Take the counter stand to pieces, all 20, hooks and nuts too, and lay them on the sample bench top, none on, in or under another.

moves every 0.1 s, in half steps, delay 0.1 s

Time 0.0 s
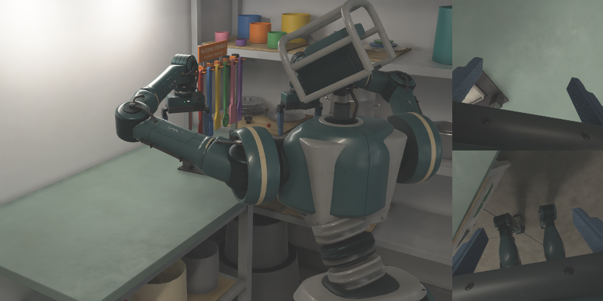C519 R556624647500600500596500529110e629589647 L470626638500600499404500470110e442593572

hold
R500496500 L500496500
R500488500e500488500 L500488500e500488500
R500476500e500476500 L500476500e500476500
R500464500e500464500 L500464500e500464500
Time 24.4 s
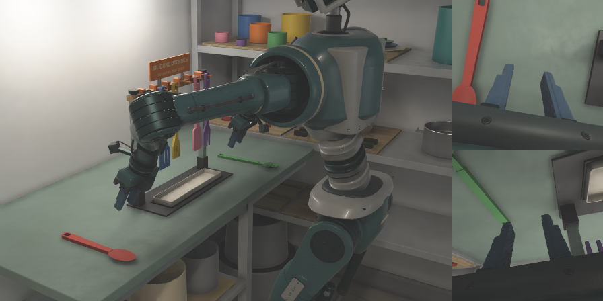C519 R504644687464585538439510421036e587601705 L435650578454585526554503584036e465568498

R460450445524500532500 L543452573522500534500
R464452447524498532500 L543450573524500534500
R468454449522496534500 L543454571522502534500
R469458454522496534500 L541454571522502534500
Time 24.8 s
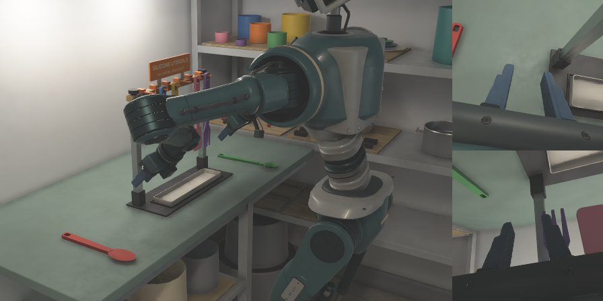C519 R497635677448569550438509422036e580606701 L442641591438570536553503585036e461572504

R471462458522494534500 L541456571524502534500
R475466462522492534500 L541456569524502534500
R476466466519492536500 L539458565524502534500
R478470470519492536500 L538460561524500534500e492542586
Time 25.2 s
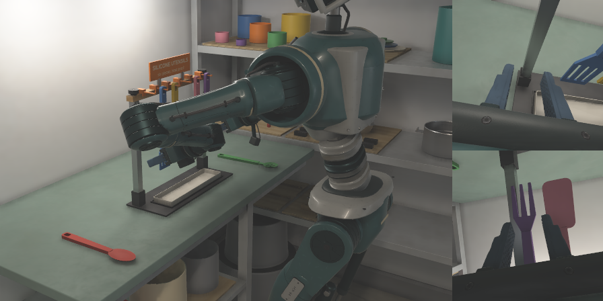C519 R491627668432546557439506421036e573610697 L451632606425546547554503584036e457580519

R478472476520490534500 L534464557524500532500e498538584
R479476480518488533500 L530466552522500532500
R479478486518488533500 L529470544522500530500
R482482493516490531500 L525474536518502527500e513536547
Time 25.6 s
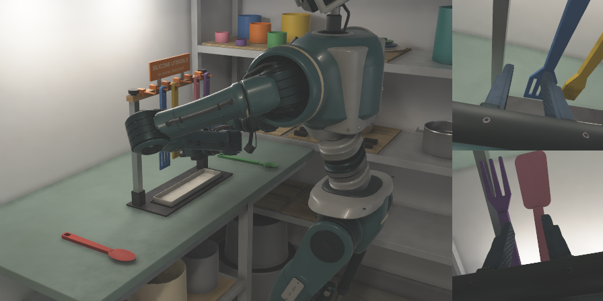C519 R487621663420520556443502418036e572611695 L458624618417519552554501584036e456589536

R484484495512492525500 L518480527514502521500e516536527
R490492497507494515500 L509488517509500513500e511526511
hold
R500500502
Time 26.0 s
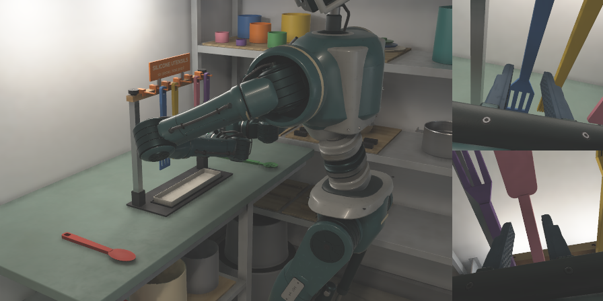C519 R483618661414501552448500414036e572611695 L462619624416501554554500584036e459595542

hold
R498500502 L498500502
R487500509 L487500509
R475500516 L475500516
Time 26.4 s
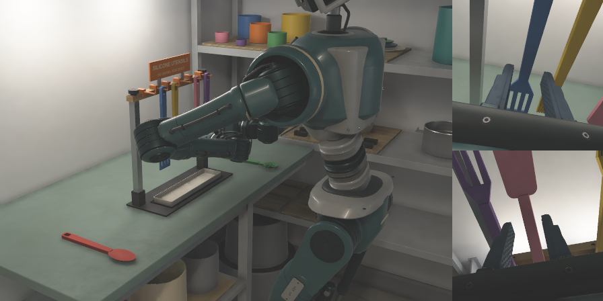C519 R483618662414500552448500414036e572611695 L462619624416500554554500584036e459596543

R466500522e485486507 L464500521
R466500522 L464500521
R475500516 L473500516
R485500509500500500464 L485500511500500500464
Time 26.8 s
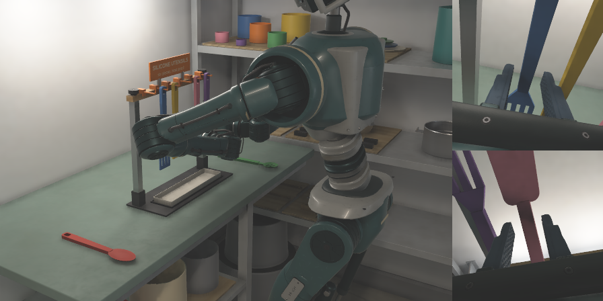C519 R476618666414500552448500414036e570609696 L455619628416500554554500584036e458594543

R494500504 L494500506
R496500502 L496500504
R498500502
R500500500 L500500500
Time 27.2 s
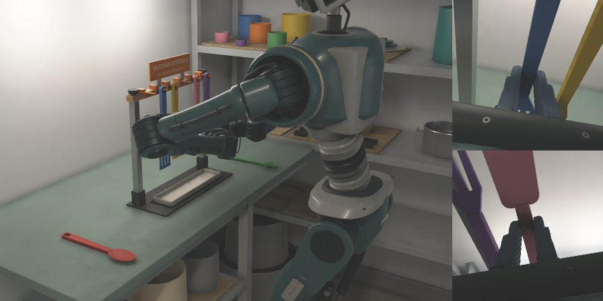C519 R475617667414500552448500414017e569609696 L453619630416500554554500584017e458593543

R504494498 L504494496
R510488495 L511488493
R525488486 L523488484
R538494477 L538494477e502504500
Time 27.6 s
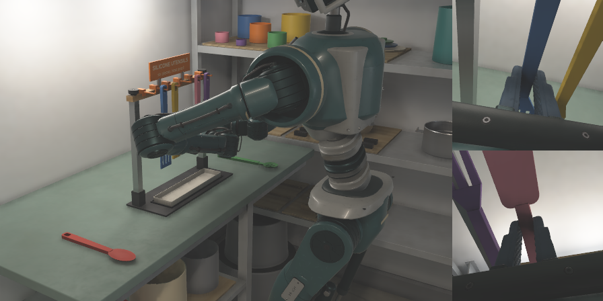C519 R476616666414500552448500414016e570608697 L455618629416500554554500584016e458593543

R540498475 L540498475
R534498478 L534498480e508518497
R519500487 L519502487e507518492
hold
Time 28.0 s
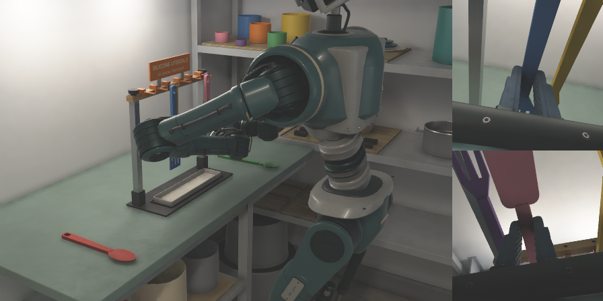C519 R484616661414500552448500414016e572611696 L462617624416500554554500584016e459596542

L500500500
hold
R504500502 L500502496
R521512510494498494500 L502512476496500494500
R545526521491496487500 L502526452493502487500
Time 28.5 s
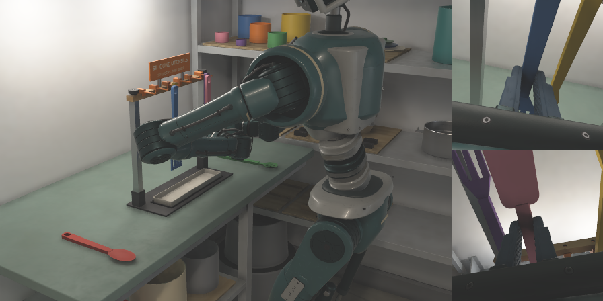C519 R484616661414500552448500414016e572611696 L462618623416500554554500584016e459596542

R569540537485496481500 L497540428490502479500
R583550548482496475500 L489550411486500475500
R582554562480498470500e603436542 L473552404482500471500
R575554576480500468500e602420538 L461554405480500466500
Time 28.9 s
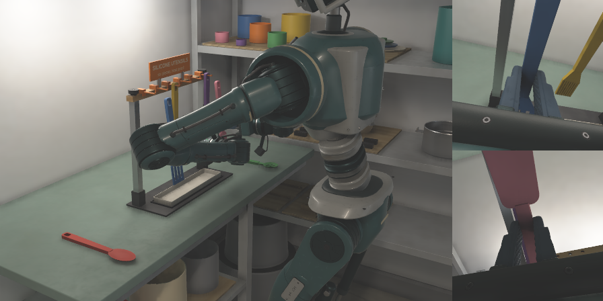C519 R497623668414516548451498413016e588605702 L462625610417515554554499584016e459594527

R556544588480500466500e592410531 L448548414481500464500
R539536597478500466500e581408522 L441544423478502466500
R525530598479502464500 L441534435476502466500
R517528594481504464500 L442530444476502466500
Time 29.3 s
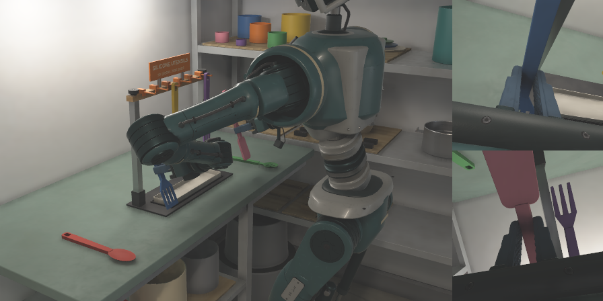C519 R509633686421543544451497413016e607587709 L452635592424542550554498584016e464581503

R510530587481504464500 L445526454476500468500
R506534583481504464500 L449526458476500468500
R502538576481504464500 L454528465476500466500
R501540570481504464500 L458530469476500466500
